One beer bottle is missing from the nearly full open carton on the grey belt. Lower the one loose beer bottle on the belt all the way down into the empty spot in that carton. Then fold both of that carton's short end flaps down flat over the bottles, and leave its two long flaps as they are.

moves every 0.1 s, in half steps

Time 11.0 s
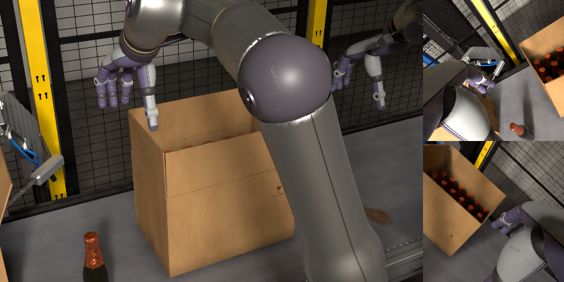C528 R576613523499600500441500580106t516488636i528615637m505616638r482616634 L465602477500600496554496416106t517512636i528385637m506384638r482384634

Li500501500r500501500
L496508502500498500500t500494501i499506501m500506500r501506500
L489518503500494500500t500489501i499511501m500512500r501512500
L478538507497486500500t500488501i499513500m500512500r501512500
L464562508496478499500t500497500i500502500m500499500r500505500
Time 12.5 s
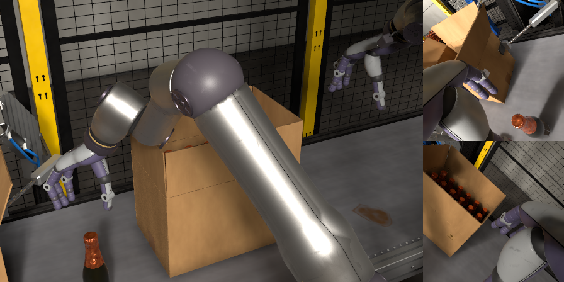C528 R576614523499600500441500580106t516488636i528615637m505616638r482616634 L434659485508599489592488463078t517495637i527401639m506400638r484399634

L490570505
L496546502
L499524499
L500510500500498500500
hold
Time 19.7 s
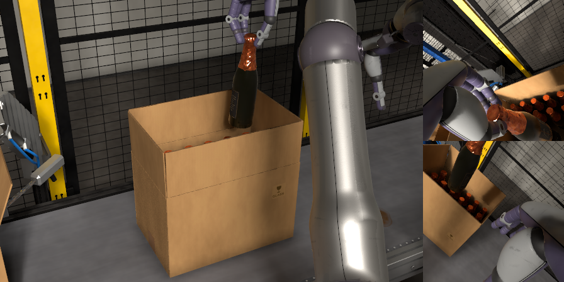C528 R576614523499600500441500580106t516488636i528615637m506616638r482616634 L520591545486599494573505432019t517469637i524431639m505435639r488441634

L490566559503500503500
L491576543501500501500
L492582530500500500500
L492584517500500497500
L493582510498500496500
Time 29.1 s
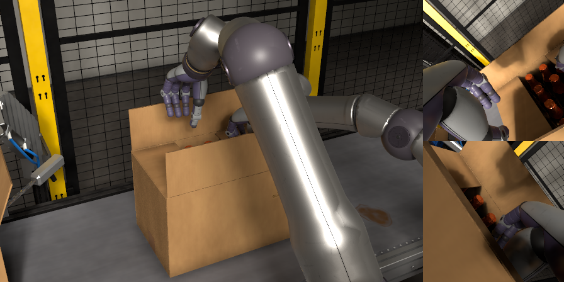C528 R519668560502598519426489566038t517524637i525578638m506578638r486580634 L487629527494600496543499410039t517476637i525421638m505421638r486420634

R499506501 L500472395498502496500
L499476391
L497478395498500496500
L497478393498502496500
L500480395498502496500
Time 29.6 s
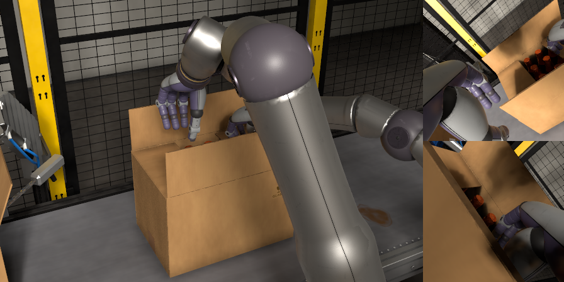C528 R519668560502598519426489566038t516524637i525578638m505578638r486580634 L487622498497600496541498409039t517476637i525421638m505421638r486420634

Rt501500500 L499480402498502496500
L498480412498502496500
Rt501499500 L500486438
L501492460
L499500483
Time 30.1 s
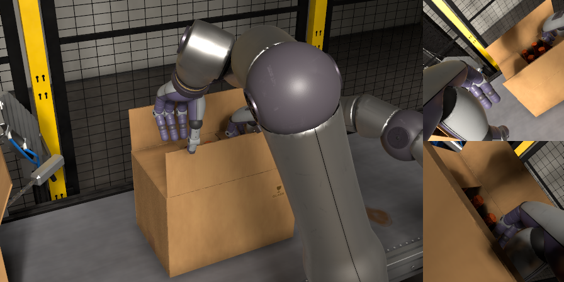C528 R519668560502598519426489566038t516524637i525578638m505578638r486580634 L487619481499600496540497408039t517476637i525421638m506421638r486420634

L498500496499500499500
hold
hold
R500492503503500500500t501497500i500503500m500503500r500502500 Lt500503500i500497500m500497500r500497500
R501474501504500501500t501490500i501508500m500509500r499508500 L500498500t500508500i501492500m500491500r499492500
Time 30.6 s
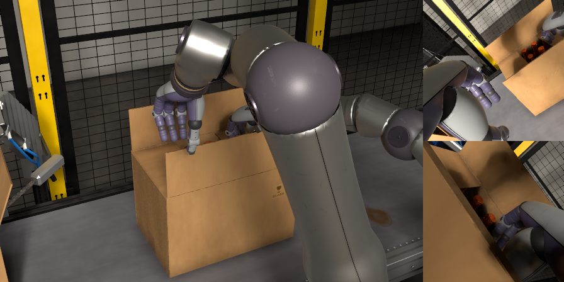C528 R519667560502598521425488566041t517523637i525580638m506580638r486581634 L487619480499600495540496408041t516477637i525419638m506419638r486419634

R503442500504500504500t500485500i501513500m500514500r499513500 Lt500514500i501487500m500486500r499487500
R503418497506500505500t500483500i502516500m500517500r499515500 L500496500t500517500i502484500m500484500r499485500
R504402496507500504500t500483500i502517500m500517500r498517500 Lt500518500i502483500m500483500r498483500
R505392494509500505500t500483500i501515500m500517500r498518500 L500498500t500518500i502482500m500483500r499485500
R507392490507502507500t500486500i502517499m500517500r499514500 Lt501515500i501487501m500482500r499485500
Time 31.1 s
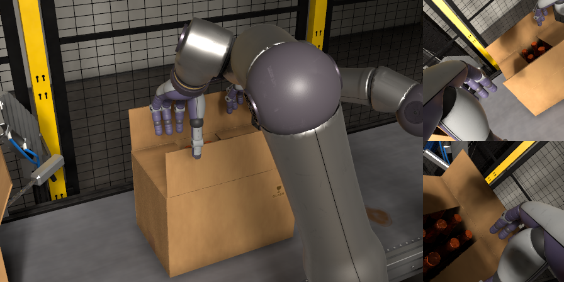C528 R520642559498596527426480565093t517496637i527604638m505606638r483606634 L487618480499600496540496408094t516504637i528394638m505394638r483395634

R513398482506502505500t500488499m500513500r499510500 L500498500t500512498i501492500
R523420462500504503500r499508499 L500498500i501494499r499492500
R532442443496508502500t500497499i500503499 L501496499t500503499r500495500
R542462430493510502500i500501500
R548470417492510500500r500501500 L500498500
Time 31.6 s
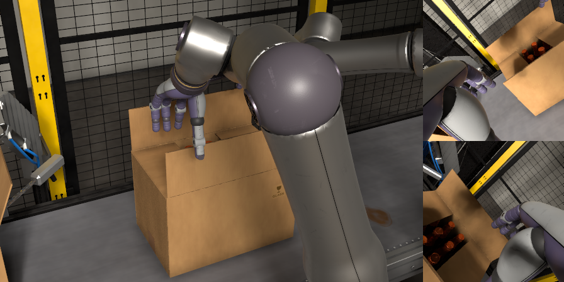C528 R528624546497597526432479570106t517488636i528615637m506616638r482616633 L487617480499600496540496408106t517513635i528386637m505384638r482384634

R552474409489510501500
R555476409489510501500 L500498500
R554480414489510501500 L500496500
R548482420490510499500 L500496500
R539486436490508499500
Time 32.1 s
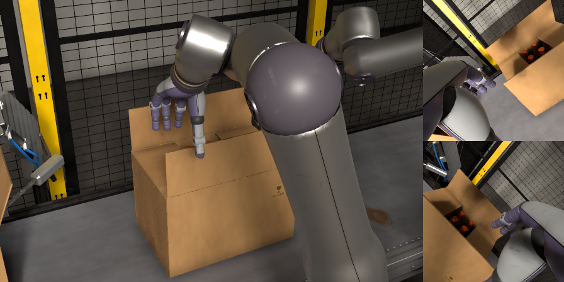C528 R542618522498598518439484577106t517487636i528615637m506616638r482616634 L487617480500600496540496408106t517512636i528386637m505384638r482384634

R526492459 L500498500
R513498479496502499500
R505500491 L500498500
hold
R500500500499500499500
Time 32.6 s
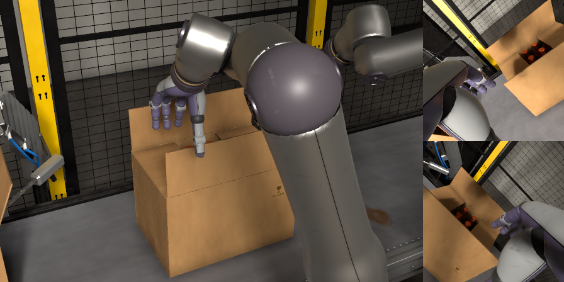C528 R545617518498599516440486579106t517487636i528615637m506616638r482616634 L487616480499600496540496408106t517512636i528386637m506384638r482384634

hold
hold
hold
hold
hold
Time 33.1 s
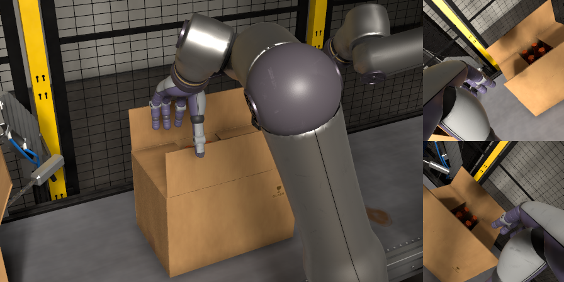C528 R545617518499599515440487579106t517487636i528615637m505616638r482616634 L487616480499600496540496408106t517512636i528386637m505384638r482384634

hold
hold
hold
hold
hold
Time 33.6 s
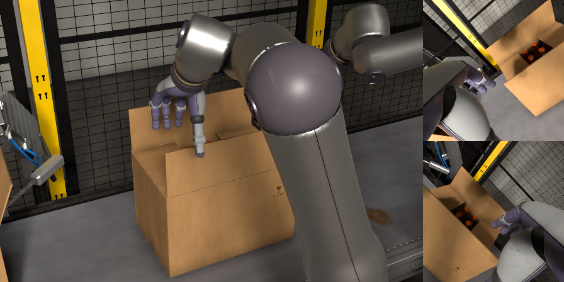C528 R545617518499599515440487579106t517487636i528615637m506616638r482616634 L487616480499600496540496408106t517512636i528386637m506384638r482384634

done
